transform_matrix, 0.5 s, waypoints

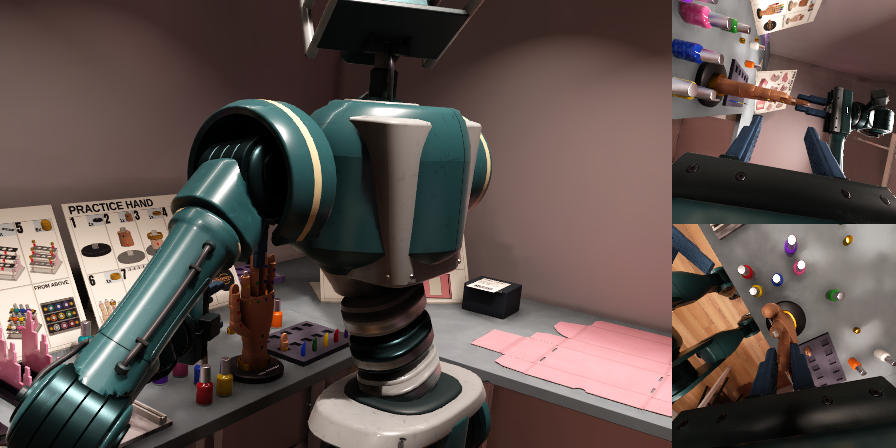R 350 -106 227, 0 0 -100, 98 -21 0, 17. L 291 43 183, 38 -93 0, 0 0 100, 56. Base. Camera -479 772 527, 58 -79 -18, -79 -60 7
right matrix: 0.207 0.978 0.002 0.350 0.978 -0.207 0.003 -0.106 0.003 0.002 -1.000 0.227; gripper: 0.017
left matrix: 0.926 0.001 0.378 0.291 0.378 -0.001 -0.926 0.043 0.000 1.000 -0.001 0.183; gripper: 0.056
base: 0.000 0.000 0.000

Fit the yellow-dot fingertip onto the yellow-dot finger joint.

right matrix: 0.208 0.978 0.003 0.350 0.978 -0.208 0.003 -0.106 0.003 0.003 -1.000 0.235; gripper: 0.028
left matrix: 0.926 0.000 0.378 0.291 0.378 -0.001 -0.926 0.044 0.000 1.000 -0.001 0.183
